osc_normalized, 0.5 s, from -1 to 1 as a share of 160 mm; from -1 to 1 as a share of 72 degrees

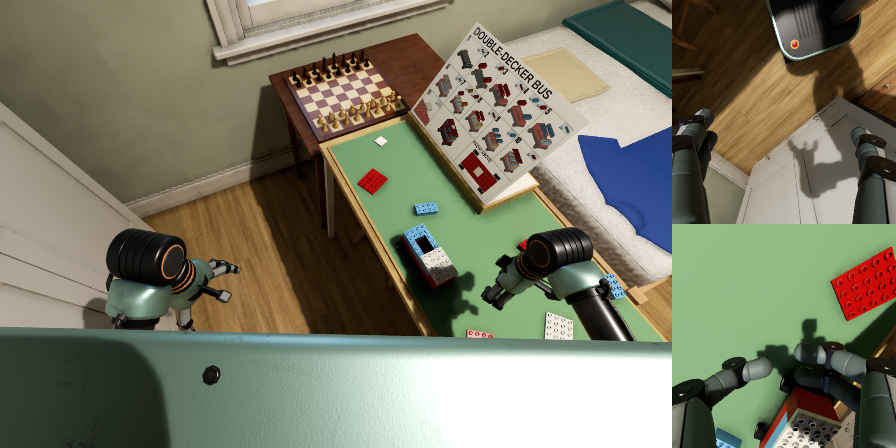R 322 -373 101, 0 0 -100, -81 59 0, 18, tips 0 -19 129, 12 17 130, -12 17 130. L 258 256 197, 0 0 -100, -93 36 0, 126, tips 0 75 145, 12 -74 147, -12 -74 147. Base. Camera 115 0 817, 46 1 -89, 2 -100 0

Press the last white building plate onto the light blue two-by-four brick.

[-0.292, -0.586, -0.144, -0.001, 0.002, -0.199, 0.71, 0.000, 0.000, 0.000, 0.000, 0.000, 0.000, 0.000, 0.000, 0.000, -0.001, -0.002, 0.001, 0.000, 0.000, 0.000, -1.00, 0.000, 0.000, 0.000, 0.000, 0.000, 0.000, 0.000, 0.000, 0.000, 0.000, 0.000, 0.000]
